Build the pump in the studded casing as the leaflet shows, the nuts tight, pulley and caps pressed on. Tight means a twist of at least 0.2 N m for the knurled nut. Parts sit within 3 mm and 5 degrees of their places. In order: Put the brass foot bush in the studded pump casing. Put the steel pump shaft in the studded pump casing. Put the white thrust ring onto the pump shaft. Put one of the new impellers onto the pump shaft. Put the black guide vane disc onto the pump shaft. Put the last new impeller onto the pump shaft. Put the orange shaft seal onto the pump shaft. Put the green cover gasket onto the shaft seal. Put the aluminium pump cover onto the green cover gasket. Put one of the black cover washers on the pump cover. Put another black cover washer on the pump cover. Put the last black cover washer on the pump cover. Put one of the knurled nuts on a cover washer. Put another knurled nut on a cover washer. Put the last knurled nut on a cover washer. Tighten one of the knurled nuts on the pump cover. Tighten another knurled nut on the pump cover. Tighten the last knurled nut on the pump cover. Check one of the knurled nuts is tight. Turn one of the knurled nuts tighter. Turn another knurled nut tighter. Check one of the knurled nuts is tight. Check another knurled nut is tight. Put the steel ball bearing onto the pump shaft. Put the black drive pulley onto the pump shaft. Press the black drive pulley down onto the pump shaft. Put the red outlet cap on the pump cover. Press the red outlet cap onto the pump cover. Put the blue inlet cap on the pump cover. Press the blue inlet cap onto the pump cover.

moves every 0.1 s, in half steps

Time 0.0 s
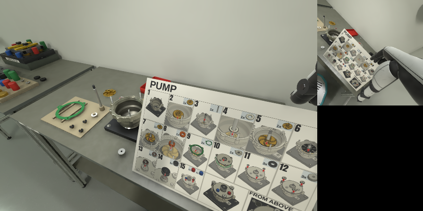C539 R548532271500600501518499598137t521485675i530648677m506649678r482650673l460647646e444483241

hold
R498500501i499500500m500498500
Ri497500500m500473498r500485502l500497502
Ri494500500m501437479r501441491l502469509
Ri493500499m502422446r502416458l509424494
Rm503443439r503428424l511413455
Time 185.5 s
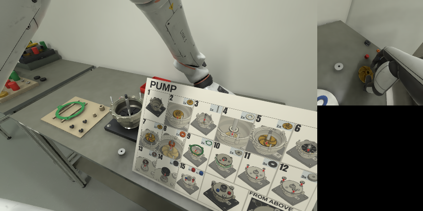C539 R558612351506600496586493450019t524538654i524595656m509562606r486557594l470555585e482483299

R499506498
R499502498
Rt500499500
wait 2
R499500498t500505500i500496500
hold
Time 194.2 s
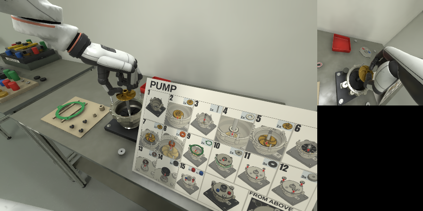C539 R469574358506600503593493537005t526547655i526582658m509564589r486561579l469559572e444451256

R502510499
R501510497
R501510497
R501512497
R501510497
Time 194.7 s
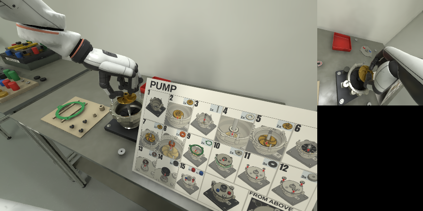C539 R469578358506600503593493537005t526547655i526582658m509564589r486561579l469559572e443452259

R501506497
R499504498
R500504500
hold
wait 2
R501500497
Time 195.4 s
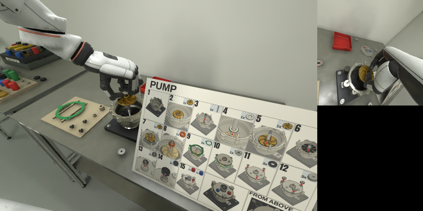C539 R469579358506600503593493537005t526547655i526582658m509564589r486561579l469559572e443452260

R501502497
R500506496
R498508496
R498510496
R499512498
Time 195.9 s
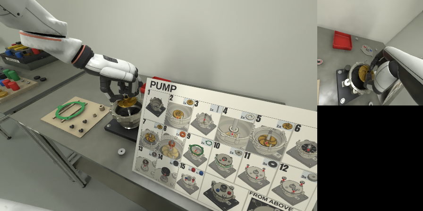C539 R469581358506600503593493537005t526547655i526582658m509564589r486561579l469559572e443452261

R501514497
R501514497
R502512499
R502512499
R501512497
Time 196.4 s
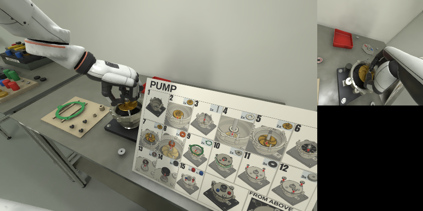C539 R469586358506600503593493537005t526547655i526582658m509564589r486561579l469559572e443453264

R501510497
R501506497
R501504497
R502502499
hold
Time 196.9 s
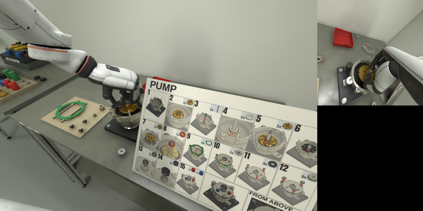C539 R469588358506600503593493537005t526547655i526582658m509564589r486561579l469559572e443454266

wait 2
R499498498t500509496i501491495
Rt501500500i500499500
Rt500499500i500501500
Rt500498500i500502500
Rt500496500i500506500m500499502r500499502l500499502
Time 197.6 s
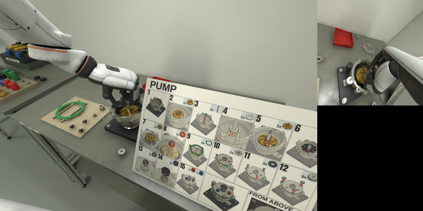C539 R469588358506600503593493537006t526546655i526583658m509564589r486561579l469559572e443454266

Rt499492499i499510499m500499508l500499504
Rt499495499i499508499m500499508r500497508l500498504
Rt499498500m500500509r500498505l501498508
Ri499501500m500500508r500496506
Rm500499507r500497505l501500504
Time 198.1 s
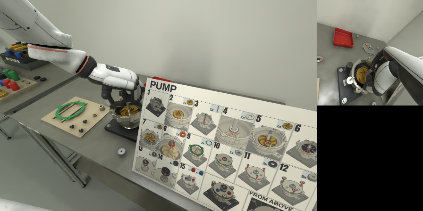C539 R469588358506600503593493537016t525541655i525592657m509562601r486557587l469556581e443454266

Rt499499500i499501500r500498504l501500502
R501496497i500501500m500500502r500500503l501500502
Rr500501502
Rr500501502l500499502
Rr500501502
Rr500501502
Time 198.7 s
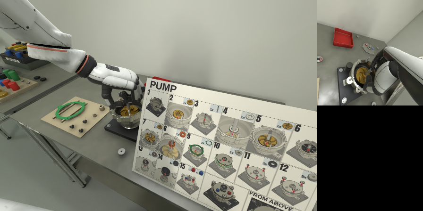C539 R469588358506600503593493537017t524540655i524593657m509562605r486556593l469555585e443454266

hold
R502490499
R502474499
R502454499
R502440499
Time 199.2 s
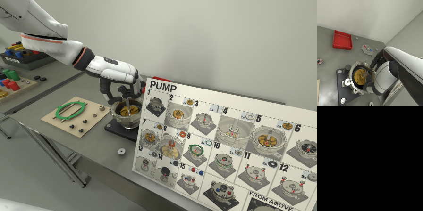C539 R469581358506600503593493537017t524539655i524593657m509562605r486557594l469555585e443453262

R503436510500504500500
R508438525500510500500
R515450546498518501500i499501500
R520468570497524499500
R533486577499528498500
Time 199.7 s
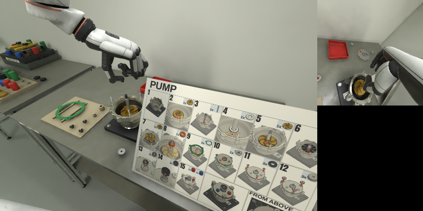C539 R472567370507600502597493522018t524539655i524594657m509562605r486557594l469555585e443453265

R549498569499530498500
R569500555500530500500
R588498545502530499500
R601498534502532499500t500499500
R605498525502532499500
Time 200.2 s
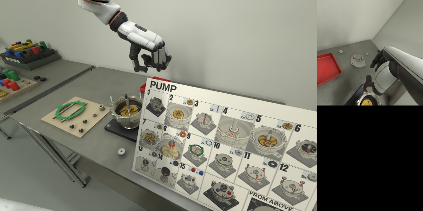C539 R494567383506600499599494492018t524539655i524594657m509562605r486557594l469555585e448463286

R599500510501530497500
R590500496501526497500
R584502484503522496500t500499500i500501500
R583504478503520496500
R583508473501520497500
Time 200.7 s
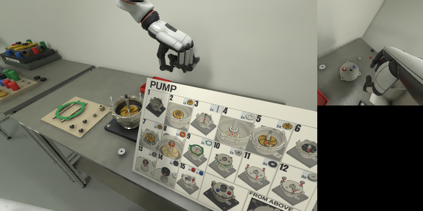C539 R519568381507600498595493469019t524538655i524595657m509562605r486557594l469555585e457469294

R581514470500520500500
R584520466500518500500t500499500
R584524462501518497500
R583526460501520497500i500501500
R581526456499520498500
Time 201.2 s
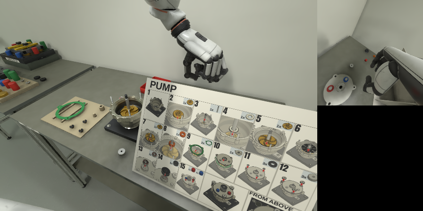C539 R542575371506600497587493452020t524537655i524596657m509562605r486557594l469555585e468474297

R581526456499518498500t500499500i500501499
R581526456501518497500
R576524454501518497500
R571522455499516498500
R568522454499514498500
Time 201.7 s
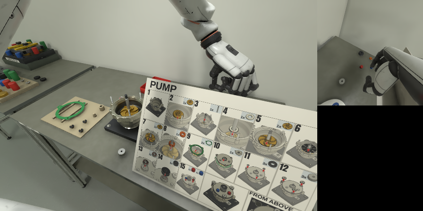C539 R563582359505600495578493438021t524537655i524596656m509562605r486557594l469555585e479480298

R568522449501510497500
R566524444501508497500
R560522442500508500500
R559524440500510500500
R557524437501510497500
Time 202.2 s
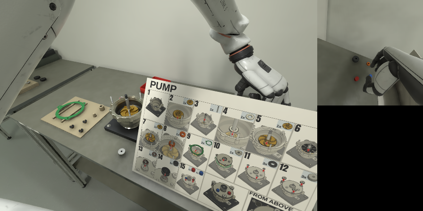C539 R581590343504600495572494431021t524537655i524596656m509562605r486557594l469555585e489484295

R556524433501508497500t500499500i500501500
R552526435499508498500
R549530434499508498500
R545536430
R536538434499502498500
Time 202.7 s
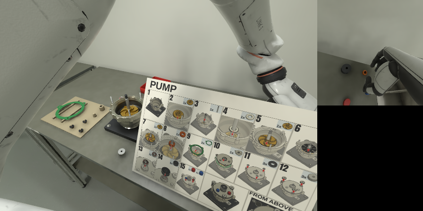C539 R595599324504600495568493427023t524536655i524597656m509562605r486557594l469555585e498487289

R524540450
R512540471
R503534487
R498520496
R496508497
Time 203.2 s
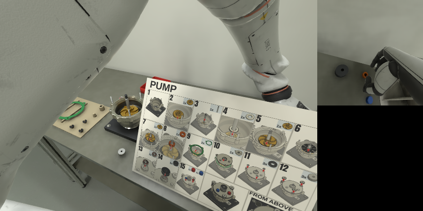C539 R598608319505600494568493427023t524536655i524597656m509562605r486557594l469555585e502490288

hold
hold
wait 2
R496496500
hold
hold
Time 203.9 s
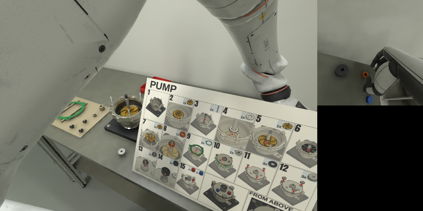C539 R598608319505600494568493427023t524536655i524597656m509562605r486557594l469555585e502490288

R496498497
hold
hold
R499500498
R499506498
R498510496
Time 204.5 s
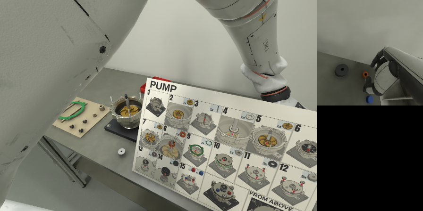C539 R598609319505600494568493427023t524536655i524597656m509562605r486557594l469555585e502490288

R498512496
R498516496
R498518496
R496516497
R497514499
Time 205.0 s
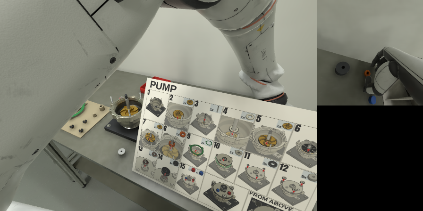C539 R598614319505600494568493427023t524536655i524597656m509562605r486557594l469555585e503493289

R497510499
R499506498
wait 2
R497498499
hold
Rt501504500i500498500
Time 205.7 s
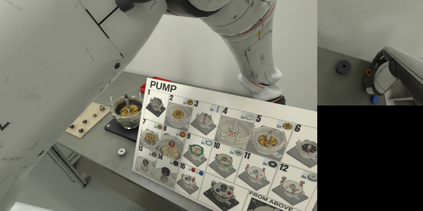C539 R598616319505600494568493427023t524536655i524597656m509562605r486557594l469555585e504494290

Rt501506500i500495500
R496496497
Ri500495500
Ri501495500
hold
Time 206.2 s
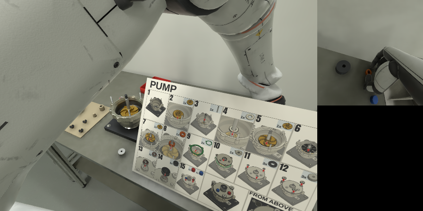C539 R598615319505600494568493427013t525542655i525590656m509562605r486557594l469555585e504494290

Rt500502500i501495500
Rt500503500i500495500
Rt500503500i500495500
Rt500504500i500495500
Rt500504500i501495500
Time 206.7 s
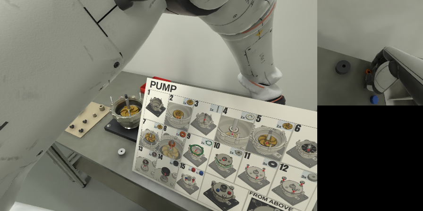C539 R598615319505600494568493427007t525545655i525585657m509562605r486557594l469555585e504494290

Rt499500500i500498500
Rt500502498i500497498r500500499l501500499
Rt501505497i501495497m500500496r500500496l501501496
Rt501507497i501493496
Rm500500495r500500496l501501496
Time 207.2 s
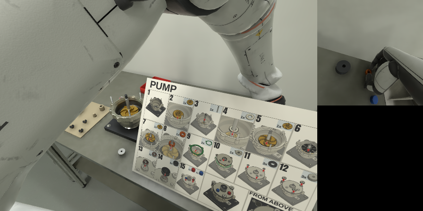C539 R598616319505600494568493427007t524545655i525584657m509562601r486557590l470556581e504494290

Rt501509497i501492496m500500495r500500496l501501496
Rr500500496
Rm500500496r500501496l500501497
Rm500500496r500501496l500501497
hold
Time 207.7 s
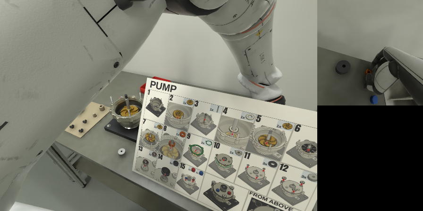C539 R598615319505600494568493427007t524545655i525584657m509562595r486558584l470558576e504494290

Rm500500496r499501496l500501497
Rm500500496l500501497
hold
Rm500501497r500502498
hold
R499496498
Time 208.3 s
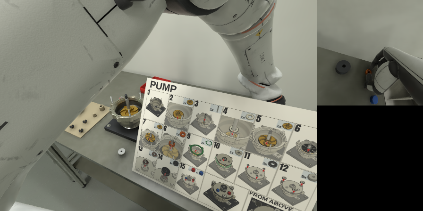C539 R598615319505600494568493427007t524545655i525584657m509563589r486559580l469559573e504494290

R499494498m500501500r499502499
R499492498
R499490498
R499488498
R497486499
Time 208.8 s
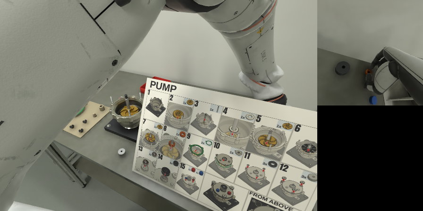C539 R598614319505600494568493427008t524545655i525584657m509564589r485561580l469559572e504493289

R497482499
R497480499
R497480499
R496482497
R496488497
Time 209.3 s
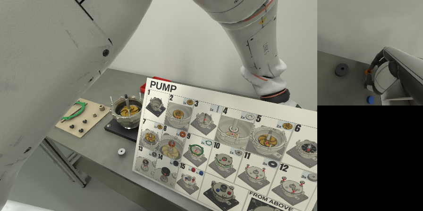C539 R598610319505600494568493427008t524545655i525584657m509564589r485561580l469559572e502491288

hold
hold
R496484505
R493468513
R486452521
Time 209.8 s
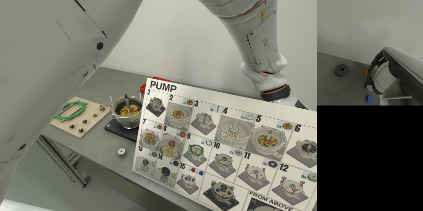C539 R597606320505600495568493427008t524545655i525584657m509564589r485561580l469559572e501489288

R480446526
R472444537500498500500
R463448546500494500500
R455456552500492500500
R451460559500490500500
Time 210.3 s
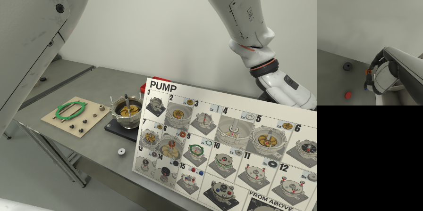C539 R589592332506600495570492429008t524545655i525584657m509564589r485561580l469559572e494483290

R447466563501490502500
R443468568501488502500
R437472566500488500500
R434474563500490500500
R430476561501490502500
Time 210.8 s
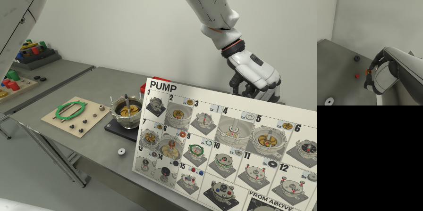C539 R573584350507600495577492437008t524545655i525584657m509564589r485561580l469559572e485480294

R431476558501488502500
R430478552501486502500
R428480544501482502500
R424478539501476502500
R420472541501472502500
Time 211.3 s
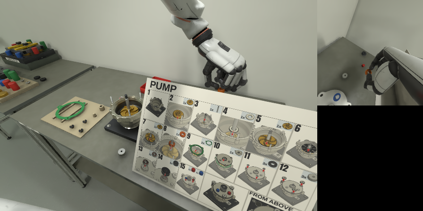C539 R554579364507600496586492450008t524545655i525584657m509564589r485561580l469559572e474475296

R416474543501470502500
R416478543500470500500
R415478541500470500500
R414478538501470502500
R414480533501472502500
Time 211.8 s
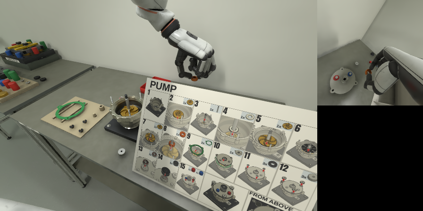C539 R531573377508600498597492477008t524545655i525584657m509564589r485561580l469559572e462468292

R413482531501472502500
R419486526501470502500
R425490520501470502500
R431494515501470502500
R433496510501470502500
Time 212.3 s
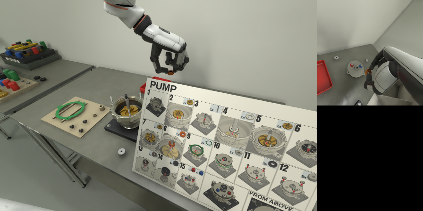C539 R509570384509600500599491505008t524545655i525584657m509564589r485561580l469559572e454463286

R437496503502468504500
R438496498502466504500
R439498491501468502500
R436498485501468502500
R440498479501468502500
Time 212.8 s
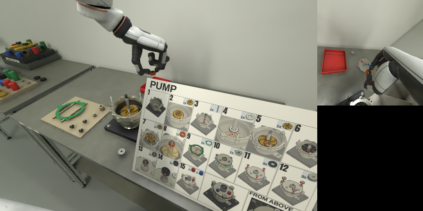C539 R491569384508600503593492536008t524545655i525584657m509564589r485561580l469559572e448457276

R443498473499466503500
R449500470499466503500
R452498468501468502500
R456498462501468502500
R463498458499466503500
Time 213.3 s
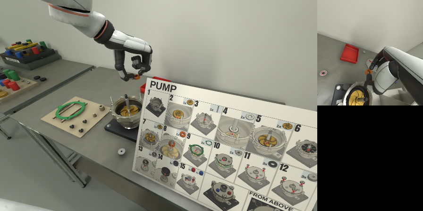C539 R477569376507600505577492563008t524545655i525584657m509564589r485561580l469559572e446453262

R470500455499468503500
R477504451501468502500
R482512447501470502500
R487516448499474503500
R492514459499482503500
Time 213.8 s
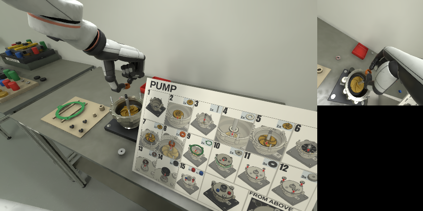C539 R470572364505600507555492583007t524545655i525584657m509564589r485561580l469559572e445450246

R495512469498488501500
R498506483498494501500
hold
hold
hold
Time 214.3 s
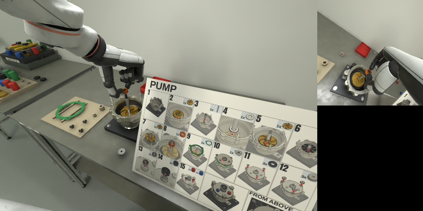C539 R469573360504600506550493586007t524545655i525584657m509564589r485561580l469559572e445450242

hold
hold
R504502498
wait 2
R502498499
hold
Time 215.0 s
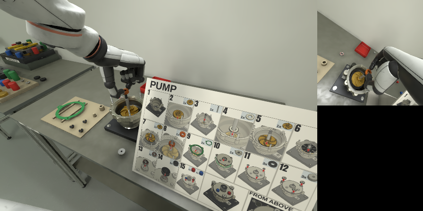C539 R469574360504600506550493586007t524545655i525584657m509564589r485561580l469559572e445450243

hold
R500500500
R499502498
R499506498
R499508498
R499510498
